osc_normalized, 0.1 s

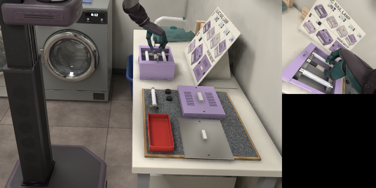R 490 158 123, 7 0 -100, 100 2 7, 24, tips 15 27 124, 24 66 126, 6 66 125, -10 40 66, -22 39 60. Base. Camera 369 -1260 685, 4 86 -50, 100 -1 5

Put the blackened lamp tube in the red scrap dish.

[0.012, -0.002, -0.068, 0.004, -0.001, -0.001, 0.50, 0.000, 0.000, 0.000, 0.000, 0.000, 0.000, 0.000, 0.000, 0.000, 0.000, 0.000, 0.000, 0.000, 0.000, 0.000, 0.000, 0.000, 0.000]
